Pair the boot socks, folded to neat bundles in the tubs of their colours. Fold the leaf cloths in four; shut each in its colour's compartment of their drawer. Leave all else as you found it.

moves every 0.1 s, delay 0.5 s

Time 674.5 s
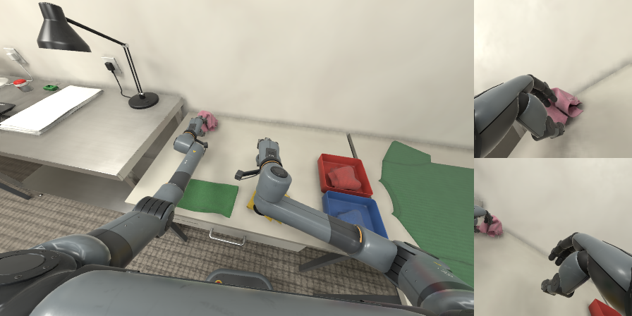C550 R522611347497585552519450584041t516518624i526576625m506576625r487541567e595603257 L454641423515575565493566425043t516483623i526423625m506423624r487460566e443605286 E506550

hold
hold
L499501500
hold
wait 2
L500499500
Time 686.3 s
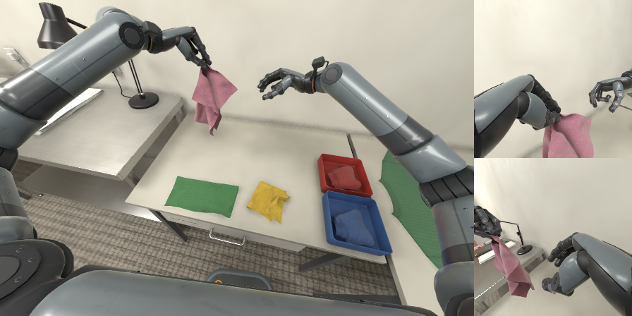C550 R523566383416553491481486597034t517521624i526572625m506572625r487541567e603565283 L475544385560579512462541417000t515463624i524451625m506451624r486457556e389546288 E506550

R486498494496498506500
R492499496
hold
hold
hold
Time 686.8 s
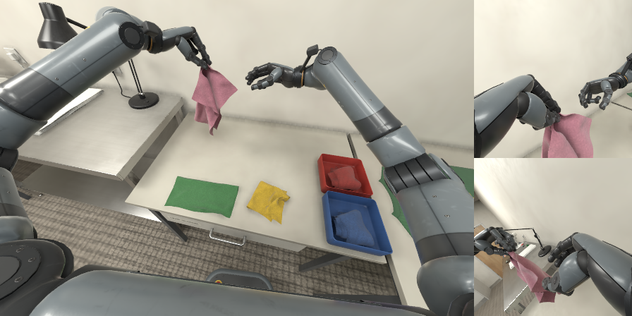C550 R512560384409532473471497596032t517522624i526571625m506571625r487541567e592567291 L475544385560579512462541417000t515463624i524451625m506451624r486457556e389546288 E506550

hold
R497502499t500501500
R493503497i500499500m500499500
R489503495499500500500
R488504494t500502500
R487505494i500499500m500499500
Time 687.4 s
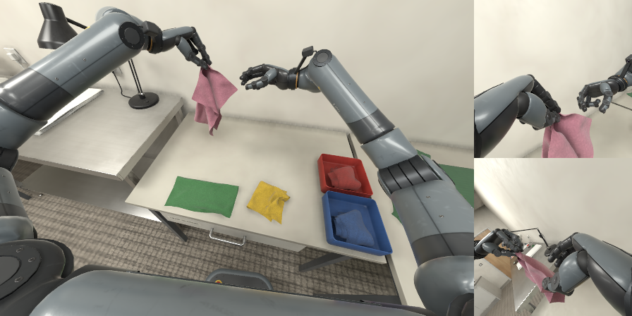C550 R508559383408526471469499595032t517522624i526571625m506571625r487541567e590568291 L475544385560579512462541417000t515463624i524451625m506451624r486457556e389546288 E506550

R486504495t500503500i500497500m500497500
R487503496t500505499
R489503496t500502500
R492503497t500504499i500498499m500499499
R494502498t500499500i500499500m500499500
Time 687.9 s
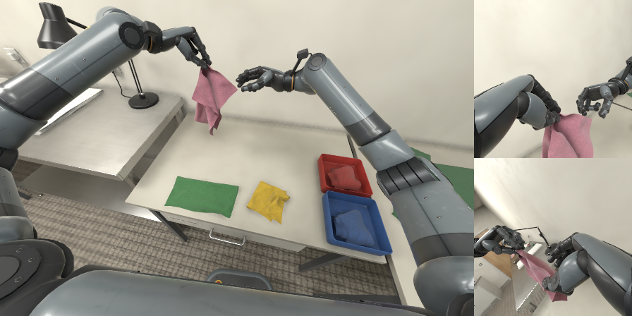C550 R504561381408526471470500595030t517523624i526570625m506570625r487541567e590569291 L475544385560579512462541417000t515463624i524451625m506451624r486457556e389546288 E506550

Rt500499500e501497501
R499500499
hold
hold
hold
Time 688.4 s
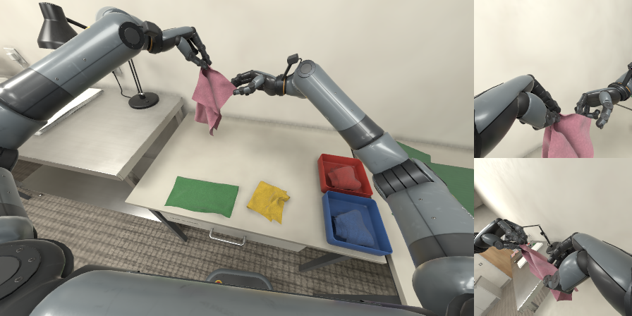C550 R498563379408526471469500595023t517528624i525567624m506567624r487541567e589571291 L475544385560579512462541417000t515463624i524451625m506451624r486457556e389546288 E506550

R500499500t500504500i500497500m500496500
Rt500504499i500498499m500498499
R500499499t500502500i500498500m500498500
R500499499t500504500i500496500m500495500
R500499499m500496500
R499499500501499499500t500504500i500495500m500495500
